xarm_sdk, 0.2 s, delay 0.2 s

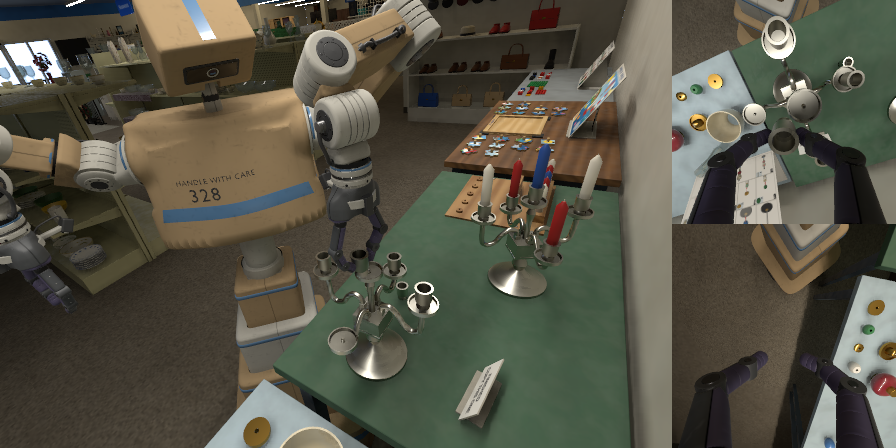R 288 -326 261, 0 0 -100, 62 78 0, 36, tips 0 -27 146, 0 26 146. L 398 220 292, -1 0 -100, -42 91 0, 23, tips 0 20 145, 0 -20 146. Base. Camera 824 133 637, -84 11 -53, 20 97 -12
right.set_servo_cartesian([288.1, -325.7, 261.4, 179.7, 0.1, 141.4])
right.set_gripper_position(244)
right.move_thumb(0.0, -26.9, 145.7)
right.move_index(0.0, 26.0, 146.2)
left.set_servo_cartesian([398.0, 220.2, 292.1, 179.9, -0.5, -155.1])
left.set_gripper_position(155)
left.move_thumb(0.0, 19.8, 145.3)
left.move_index(0.0, -19.7, 146.1)
base.move(0.0, 0.0, 0.0)

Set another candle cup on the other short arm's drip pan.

right.set_servo_cartesian([288.1, -326.9, 261.0, 179.7, 0.0, 141.4])
right.move_index(0.0, 26.5, 146.1)
left.set_servo_cartesian([436.6, 170.8, 268.0, 180.3, 0.0, -141.8])
left.set_gripper_position(55)
left.move_thumb(0.0, 3.8, 139.0)
left.move_index(0.0, 5.6, 135.2)
